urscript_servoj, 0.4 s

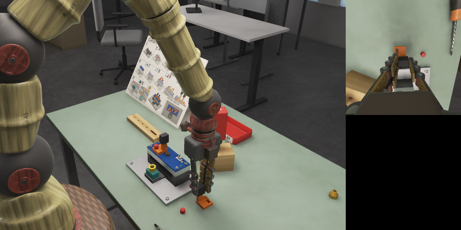R joints 13 8 34 110 -1 28 86, 460 -104 66, -1 0 -100, -99 16 1, 26. Torso joints 255. Camera -100 -562 735, 60 61 -51, 71 -70 0
servoj([0.2352, 0.1469, 0.5969, 1.9231, -0.0107, 0.4808, 1.5039])
rq_move(206)
set_torso([0.255])

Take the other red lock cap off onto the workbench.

servoj([0.2352, 0.1473, 0.5974, 1.9232, -0.0095, 0.4793, 1.5026])
rq_move(172)
